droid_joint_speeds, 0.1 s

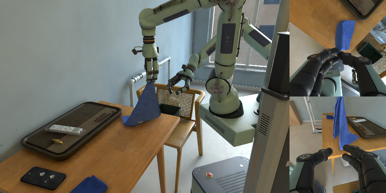R joints -20 60 30 105 36 33 -37, 312 351 882, -44 76 -47, 86 50 0, 30, tips 0 -27 176, 15 25 178, -15 25 178. L joints 44 -23 -8 117 -40 83 106, 192 544 1030, 0 -1 -100, 100 -3 0, 0, tips 0 12 177, 15 -6 179, -15 -6 179. Torso joints 399. Camera -782 873 1384, 87 -26 -41, -30 -95 -4

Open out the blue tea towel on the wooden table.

[0.00, 0.00, 0.00, 0.00, 0.00, 0.00, 0.00, 0.80, 0.000, 0.000, 0.000, 0.000, 0.000, 0.000, 0.000, 0.000, 0.000, 0.00, 0.00, -0.01, 0.00, 0.00, -0.01, -0.01, 1.00, 0.000, 0.000, 0.000, 0.000, 0.000, 0.000, 0.000, 0.000, 0.000, 0.000]
